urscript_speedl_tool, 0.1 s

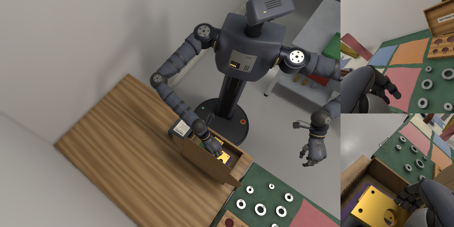R 179 1240 393, 0 100 0, 78 0 -62, 52, tips 16 13 124, 21 80 125, 4 80 126, -13 80 121, -28 76 109. L 573 1084 278, -8 98 -18, -3 17 98, 13, tips 15 -27 124, 15 -67 126, 6 -43 74, -10 -40 66, -22 -39 59. Base. Camera 1386, -4 89 44, 100 5 0

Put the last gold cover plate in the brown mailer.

speedl(in_tool([0.001, 0.150, 0.063, 0.12, 0.05, -0.01]), a=5) # right
rq_move(156) # right
set_thumb([0.000, 0.000, 0.000]) # right
set_index([0.000, 0.000, 0.000]) # right
set_middle([0.000, 0.000, 0.000]) # right
set_ring([0.000, 0.000, 0.000]) # right
set_little([0.000, 0.000, 0.000]) # right
speedl(in_tool([0.000, 0.000, 0.000, 0.00, 0.00, 0.00]), a=5) # left
rq_move(220) # left
set_thumb([0.000, 0.000, 0.000]) # left
set_index([0.000, 0.000, 0.000]) # left
set_middle([0.000, 0.000, 0.000]) # left
set_ring([0.000, 0.000, 0.000]) # left
set_little([0.000, 0.000, 0.000]) # left
set_base([0.000, 0.000, 0.00])
